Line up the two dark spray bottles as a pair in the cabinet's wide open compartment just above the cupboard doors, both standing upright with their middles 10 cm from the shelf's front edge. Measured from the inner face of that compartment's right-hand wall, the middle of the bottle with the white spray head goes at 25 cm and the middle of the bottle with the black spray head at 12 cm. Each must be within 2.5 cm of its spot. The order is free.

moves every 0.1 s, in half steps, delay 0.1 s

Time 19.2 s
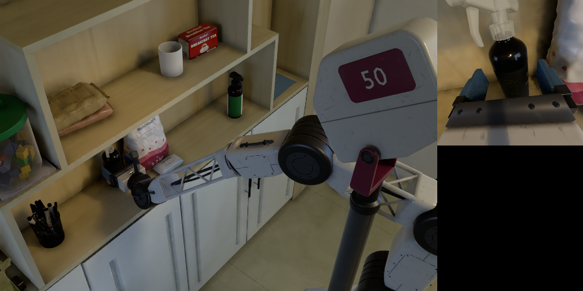C541 R404777550428500570570500572088e551684460

R483500515
hold
R499502501
hold
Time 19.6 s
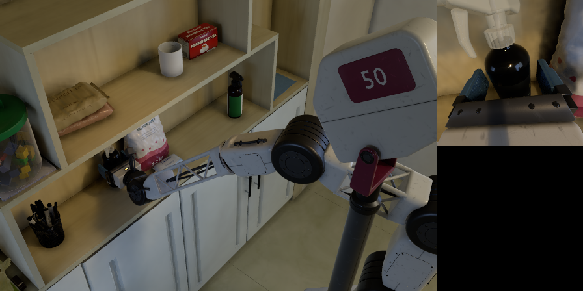C541 R401777553428500570570500572088e549684461

R500500500500500500460
R500500500500500500460
R500500500500500500460
R500500500500500500460
R500500500500500500460
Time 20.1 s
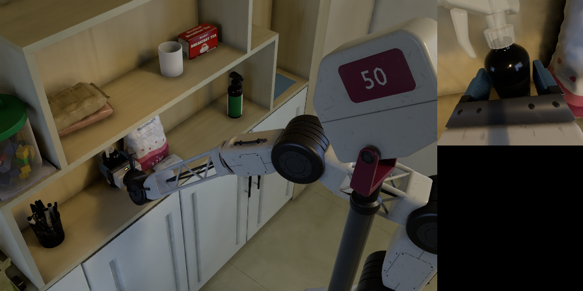C541 R401777553428500570570500572068e549684461

R500500500500500500490
R500496500500500500490
R500490500500500500490
R500478500
R499468499
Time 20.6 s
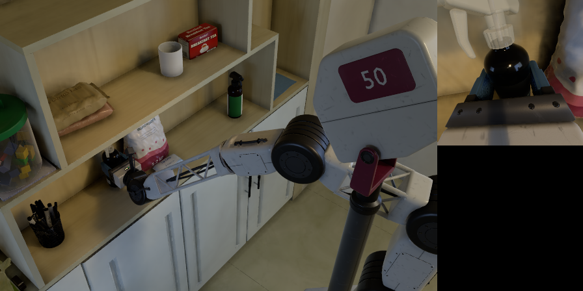C541 R401777553428500570570500572062e549684461

R499466499
R500472500
R500482500
hold
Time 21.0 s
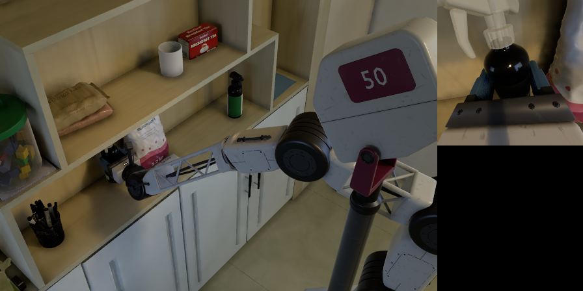C541 R401770553428500570570500572062e552681460

R500496500
hold
hold
R507498493
R518498484
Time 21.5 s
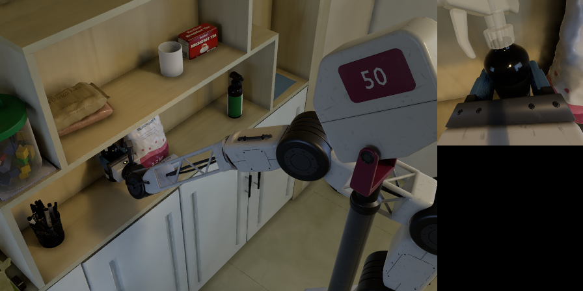C541 R401770552428500570570500572062e552681459

R534496466
R549494453
R566492441
R577492435
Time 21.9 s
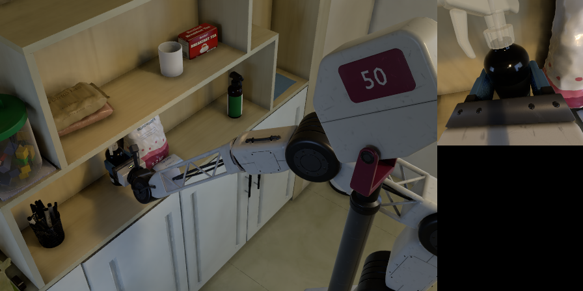C541 R408769546428500570570500572062e558678456

R589492443500502500500e579476456
R598492460500506500500
R604494488500510500500
R605496517500512500500
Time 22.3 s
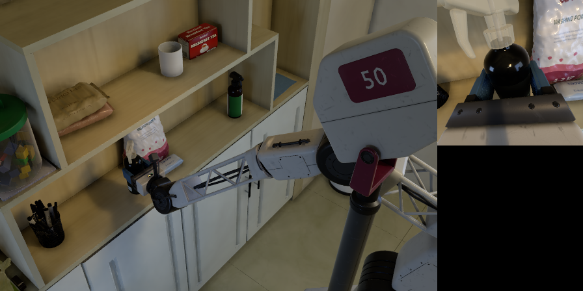C541 R427768534430500571571500570062e574672447

R598496545501514501500
R590496565501516501500
R583498578500516500500e528498505
R578498584500516500500e523502508
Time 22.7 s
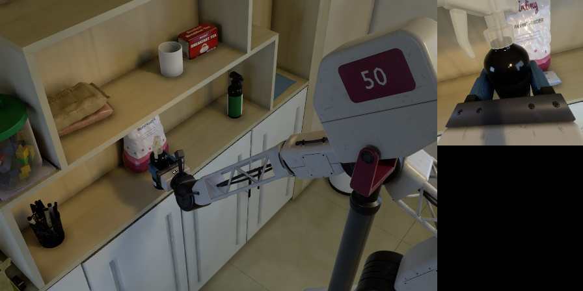C541 R448768542437500577577500563062e585669444

R575500587500516500500
R576498585500516500500
R576498585500516500500
R576500585500518500500
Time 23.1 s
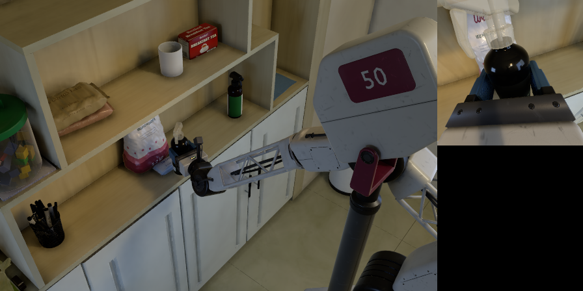C541 R466767562447500585585500553062e590668447

R576500585500518500500
R576498585500516500500
R576498585500516500500e506508520
R575500587500516500500
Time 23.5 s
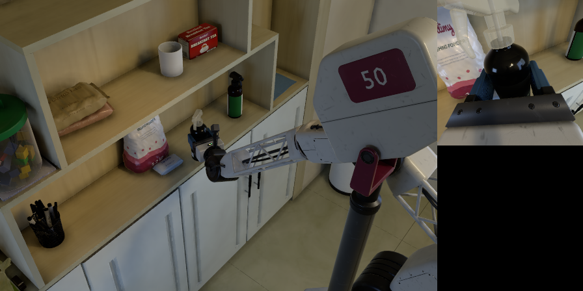C541 R481767578456500590590500544062e591668450

R572500590501516501500
R565502591500516500500
R545504595500512500500
R526508598500508500500
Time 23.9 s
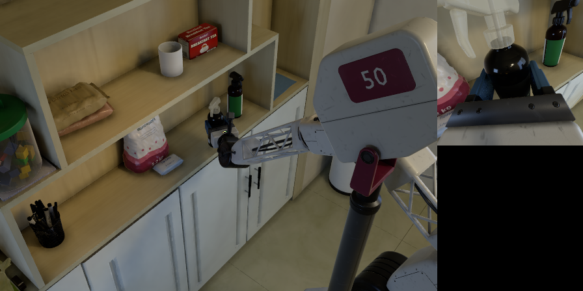C541 R497768600467500595595500533062e589671459

R503510599501506501500
R487510595
R480514588e465532563
R477514577e469532556
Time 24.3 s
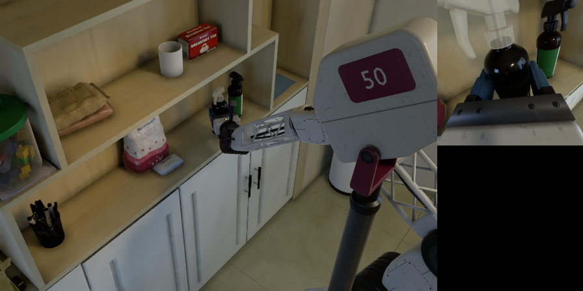C541 R497770618471500596596500529062e584674470

R483518556e476526543
R490524531
R495526514
R497522506
